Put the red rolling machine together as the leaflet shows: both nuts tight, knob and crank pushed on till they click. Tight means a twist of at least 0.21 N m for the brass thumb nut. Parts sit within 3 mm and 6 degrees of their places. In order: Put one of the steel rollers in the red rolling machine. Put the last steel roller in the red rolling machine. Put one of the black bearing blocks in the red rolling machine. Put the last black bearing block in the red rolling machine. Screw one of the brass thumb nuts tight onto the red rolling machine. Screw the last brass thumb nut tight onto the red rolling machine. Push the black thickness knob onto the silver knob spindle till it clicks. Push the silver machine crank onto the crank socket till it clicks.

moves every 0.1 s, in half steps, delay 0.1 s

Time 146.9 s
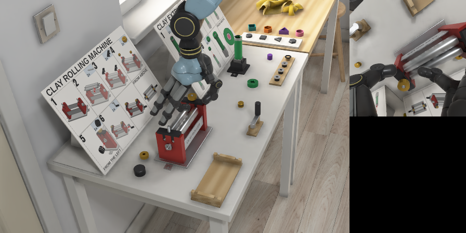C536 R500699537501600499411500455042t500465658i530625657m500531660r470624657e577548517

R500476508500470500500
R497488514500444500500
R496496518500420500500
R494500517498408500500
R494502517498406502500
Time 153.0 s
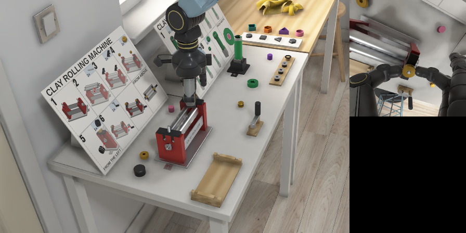C536 R497700545500600499515501599025t500477657i530600675m500525660r470599675e565553492

Rt500496500m500498499
Rt500493500i500507496m500502499r500507496
Rt500491501i500514491m500506499r500514491
R501500496i500514491m500506499r500519487
Ri500513491m500505500
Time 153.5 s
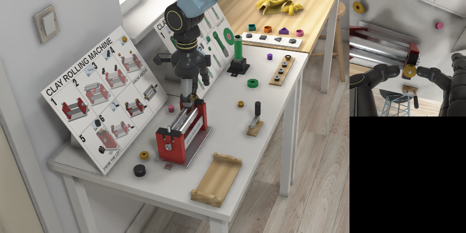C536 R497700545500600500521500598035t500470657i530606671m500529660r470605671e565554491

Ri500512490m500502500r500512491
R502498502502478500500t500501500i500509492m500497501r500507494
R504494503502440500500i500506494r500505496
R505492505500410500500i500504497
R503496505498400500500r500504497
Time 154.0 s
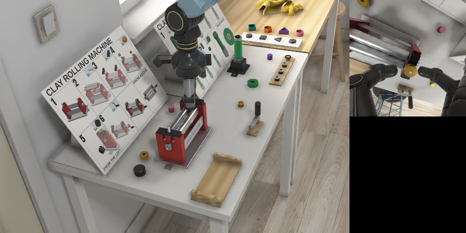C536 R497699545500600501501499600040t500467658i530623658m500531660r470622660e566552493

R500500502500398500500r500502498
R500500498500398500500
R500500498500396500500
R500500500500396498500
R500500500500398498500
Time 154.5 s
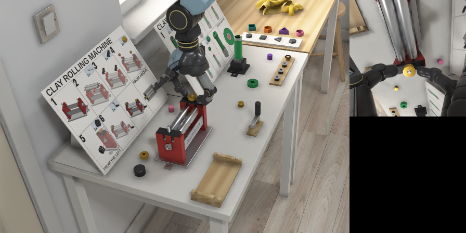C536 R497699545499600500420499560038t500468658i530625657m500529660r470625657e571549505

R500498498500398500500
R500500500498398500500
R500500500500398500500
R500500500500398500500
R500500500500398500500
